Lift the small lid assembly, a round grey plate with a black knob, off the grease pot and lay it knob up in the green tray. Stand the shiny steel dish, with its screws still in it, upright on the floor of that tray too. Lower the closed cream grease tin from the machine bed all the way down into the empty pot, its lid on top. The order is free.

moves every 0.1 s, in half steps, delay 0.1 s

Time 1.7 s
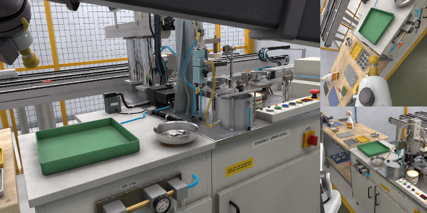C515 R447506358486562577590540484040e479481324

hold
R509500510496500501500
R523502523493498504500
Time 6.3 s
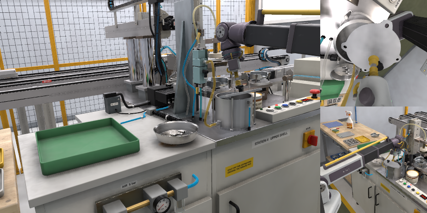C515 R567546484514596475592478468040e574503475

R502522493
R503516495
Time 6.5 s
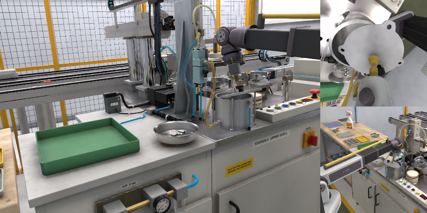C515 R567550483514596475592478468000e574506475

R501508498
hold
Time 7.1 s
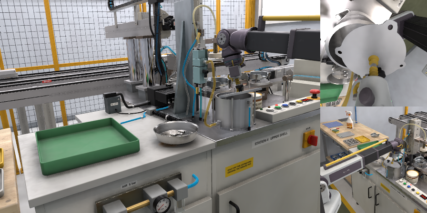C515 R568549483514596476592478468000e575505474

R515442471514500507500
R518444468517500510500
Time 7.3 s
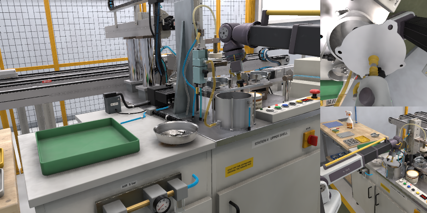C515 R569543480512597480593482467000e577500469

R517454471517500510500
R511470480512500507500
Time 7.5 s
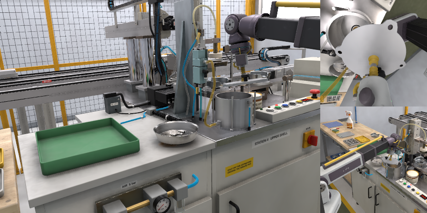C515 R571539477509598485593487466000e579497466

R505482488507500504500
hold
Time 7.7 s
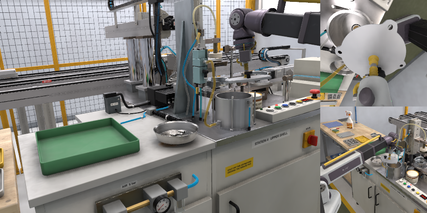C515 R572537475506599490593491466000e583493460

hold
R500498500
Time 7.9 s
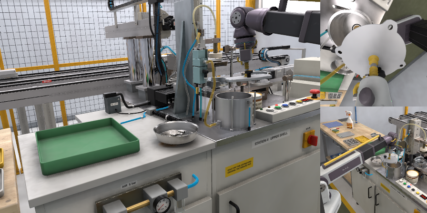C515 R572537475506599490594491466000e583493460

hold
R501496496
R493494481503504505500
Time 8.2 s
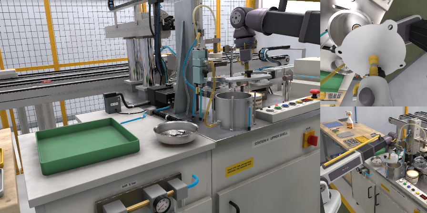C515 R572536475506599490594491466000e583493460

R482490463509508510500
R465484441515512517500
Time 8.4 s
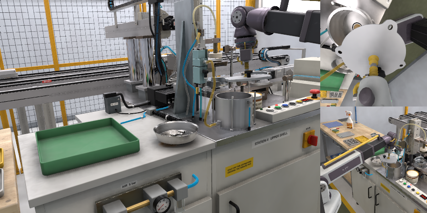C515 R570536471502600493593495463000e583492455

R447482425518518522500
R426486427519520524500
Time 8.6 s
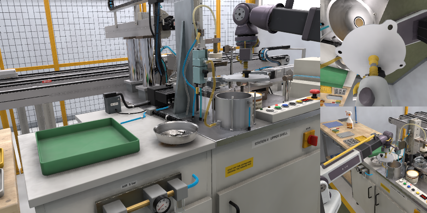C515 R565534464494600499590505457000e583491445

R410492443519522524500
R397500470517522524500
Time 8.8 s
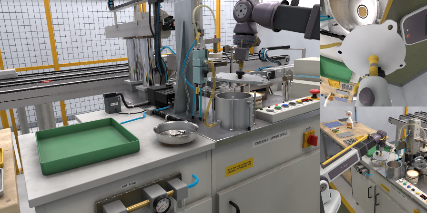C515 R555533457486599507586515451000e579491436

R390506490514520523500
R386512508513520524500
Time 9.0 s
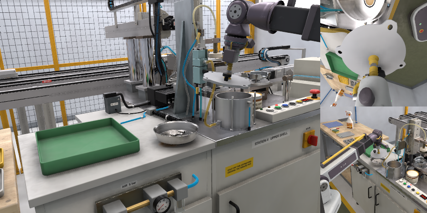C515 R547534455480597512582523447000e576492433

R387514518510520522500
R390516521508520523500
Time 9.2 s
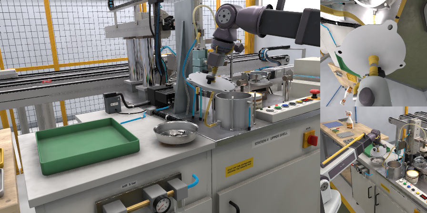C515 R535535456474595518575532442000e568494431

R390516523508520521500
R388518524505520519500
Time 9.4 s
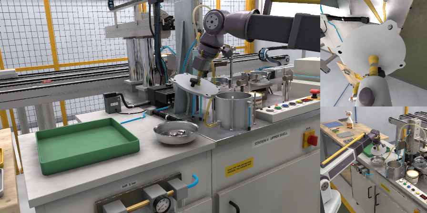C515 R521538459467591524566541437000e556498432

R390520523502520516500
R390522523496518509500
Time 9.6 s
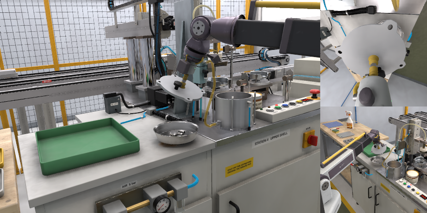C515 R512539461464589526561544434000e551499432

R390524523490518501500
R390526523486518495500
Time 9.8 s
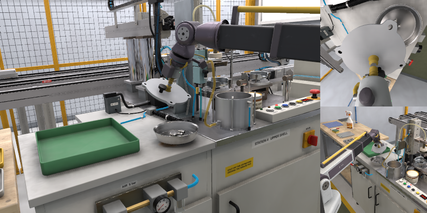C515 R500542463463589527555544429000e541501434

R392526523484520494500
R392528523483520492500
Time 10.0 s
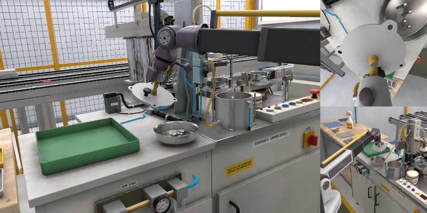C515 R489545465467591525551539423000e528503438

R392530523483520490500
R392530523482520486500
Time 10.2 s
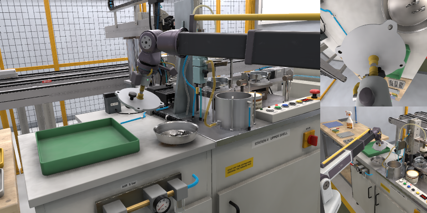C515 R474549468473594520545531416000e508506445

R392530523481520484500
R394532522481520484500
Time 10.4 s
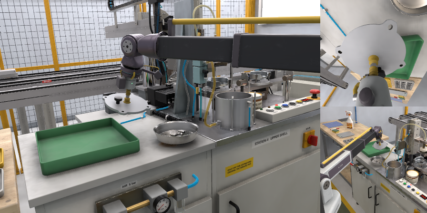C515 R463553470480597516540522411000e494508450

R400536521481518482500
R408542519481518482500
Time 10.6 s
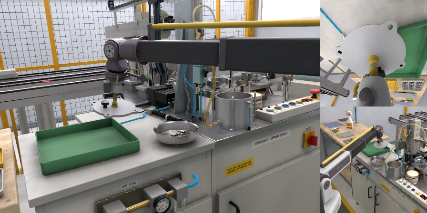C515 R455556472485598511536516408000e487509452

R422548517483518482500
R447542512488514485500
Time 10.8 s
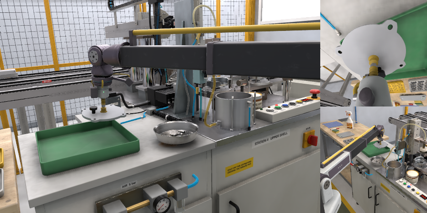C515 R445561474493600505530507405000e473512457

R469530506491508490500
R486514502495504495500
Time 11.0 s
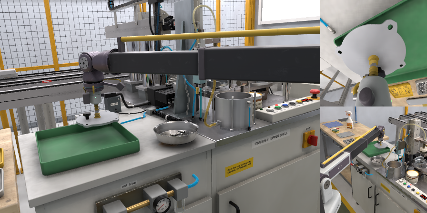C515 R439566475499600501526501403000e462518462

hold
R500498500
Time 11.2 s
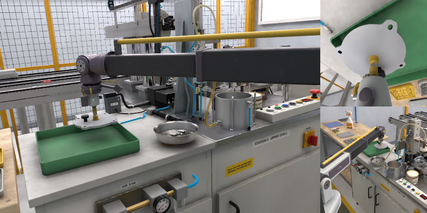C515 R439567475500600500525500403000e460519463

hold
R500500500
R504512499
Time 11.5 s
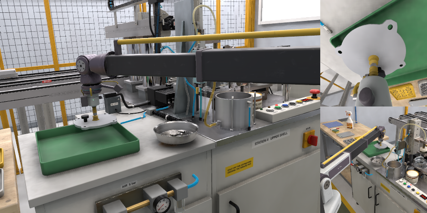C515 R439567475500600500525500403000e460519463

R504528499
R504542501
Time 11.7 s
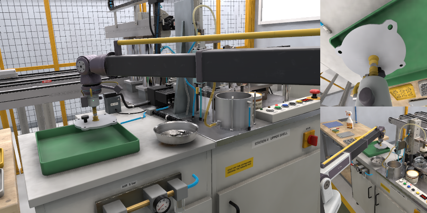C515 R439568475500600500525500403000e461520463

R502544501
R500536500
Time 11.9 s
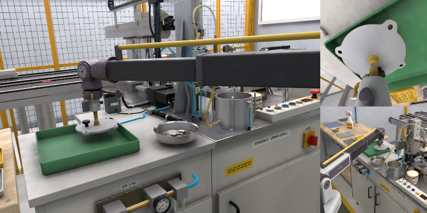C515 R439573475500600500525500403000e461524463

R500526500
R500518500
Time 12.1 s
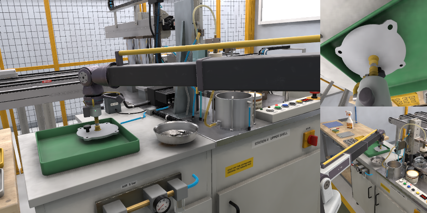C515 R439578475500600500525500403000e461529463

R502514499
hold
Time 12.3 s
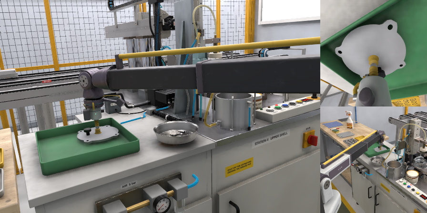C515 R439580475500600500525500403000e461531463

hold
R500500500
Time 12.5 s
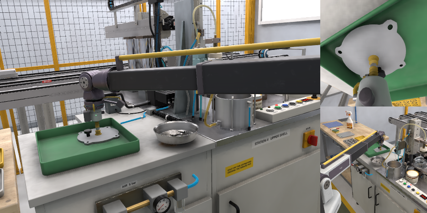C515 R440581475500600500525500403000e461531463

hold
R500502500500500500530
hold
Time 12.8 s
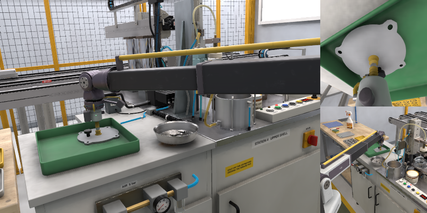C515 R440581475500600500525500403000e461531463

hold
hold
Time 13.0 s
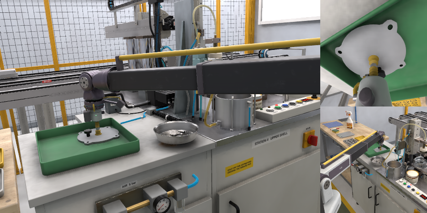C515 R440581475500600500525500403040e461531463

hold
hold
R500480500500502500500
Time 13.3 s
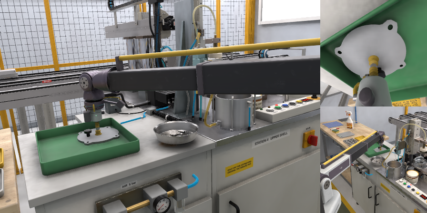C515 R440581475500600500525500403040e461531463

R502454499500504500500
R510428499500506500500
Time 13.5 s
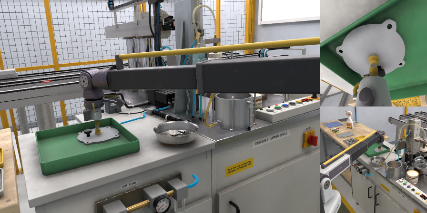C515 R439578475500600500524500403040e461530463

R522416498500508500500
R550424495504508507500
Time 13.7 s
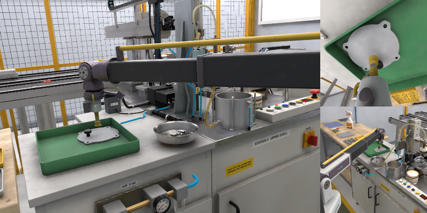C515 R442568475500600500521500402040e463520462

R579442493510508514500
R601462491514508521500
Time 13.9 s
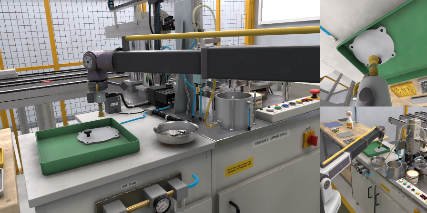C515 R449562474495600503518504402040e473514460

R608474492517508526500
R611482489520508530500
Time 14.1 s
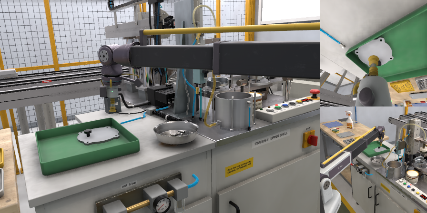C515 R461559474486599509515511402040e489512456

R611482491521508532500
R611482491519508532500
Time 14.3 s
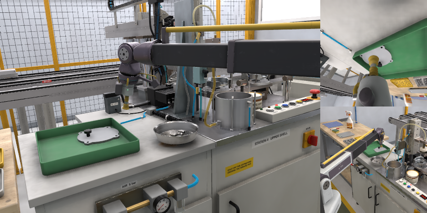C515 R473557473475595517510520403040e505512450

R609480491516508529500
R610480493514510523500
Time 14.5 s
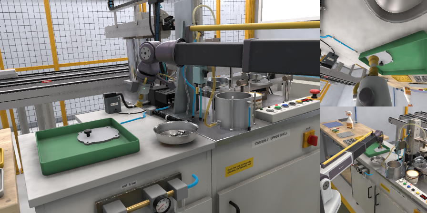C515 R481555472467592522506526403040e513512448

R610480493510510514500
R611480495506508507500
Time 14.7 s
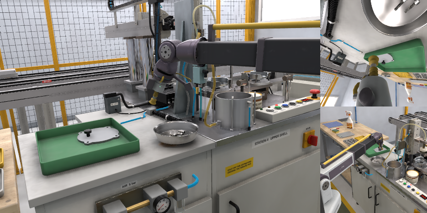C515 R496553471461587529499531405040e535512442

R612478495502508499500
R613478497501510496500
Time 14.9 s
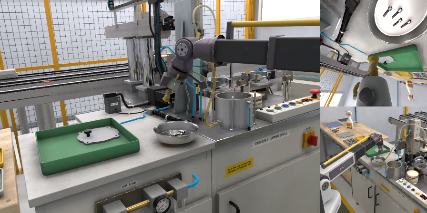C515 R505551471461587530497532405040e540511441

R609480496499510496500
R611480497499510496500
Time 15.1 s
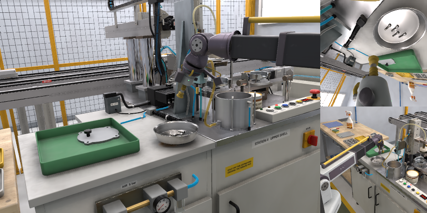C515 R520548470464588532493532405040e556508439

R611476497498508494500
R612478499498508494500
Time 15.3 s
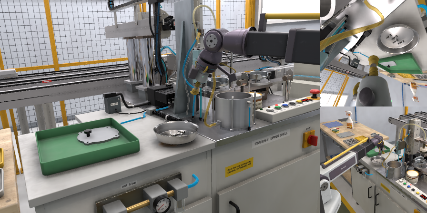C515 R531546470466588532491531405040e566506437

R613480503499510496500
R613482511501510496500
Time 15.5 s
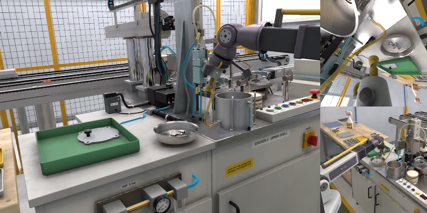C515 R540544470468589533489531406040e570505437

R609486520500510494500
R606490532500510494500
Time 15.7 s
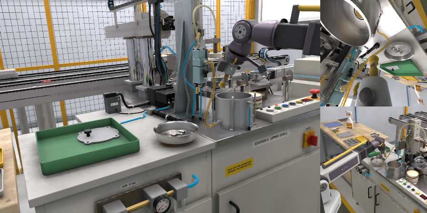C515 R555542473471589534485531406040e585502437

R605494542501510496500
R601498552503510495500
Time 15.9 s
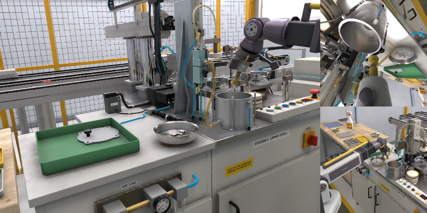C515 R563541476473590535483532407040e589502438

R593502560503510495500
R587504570503510495500
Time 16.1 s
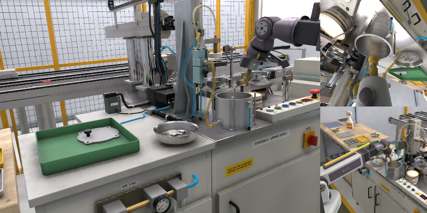C515 R576541483476590537480533408040e600502444

R581508578503510495500
R569512587503510497500
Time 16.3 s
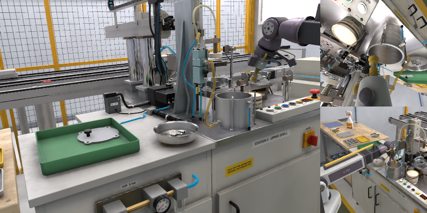C515 R585542491479590539477534409040e606502451

R554516593504510499500
R534520594504510499500
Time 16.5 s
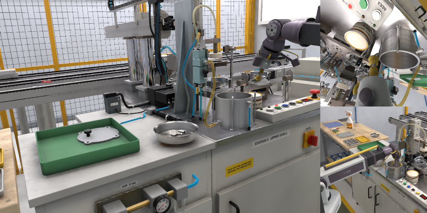C515 R590543499480589540475535410040e609503455

R518520588504508499500
R504516567504506501500
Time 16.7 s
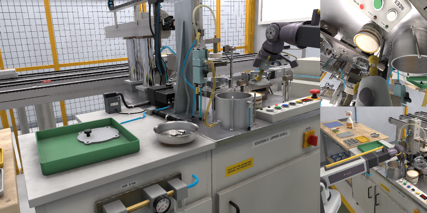C515 R593546511482589542471536411040e611506468

R495512545
R494508522
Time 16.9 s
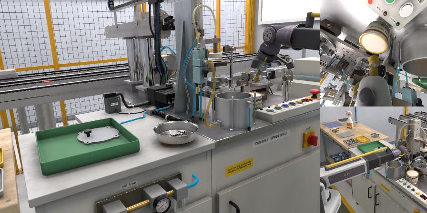C515 R592547516482588543470537412040e610507472

hold
hold
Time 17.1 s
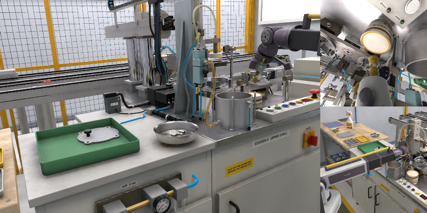C515 R592548517482588543470537412040e610507473

hold
R501500502496504499500
